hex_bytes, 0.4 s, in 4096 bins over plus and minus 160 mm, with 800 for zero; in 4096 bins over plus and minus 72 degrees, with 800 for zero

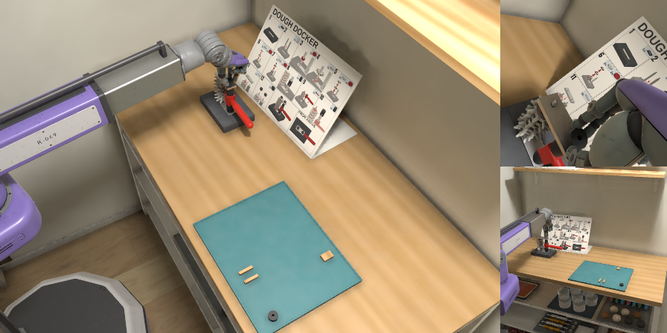R -61 1009 1159, -1 100 -1, 52 1 86, 18, tips 15 30 121, 24 63 123, 6 63 122, -8 29 64, -17 31 57. Base. Camera 1172, 0 78 63, 100 0 0

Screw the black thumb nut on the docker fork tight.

8087FA7F37FC809B9EF6A800800800800800800800800800800800800800800800800800800
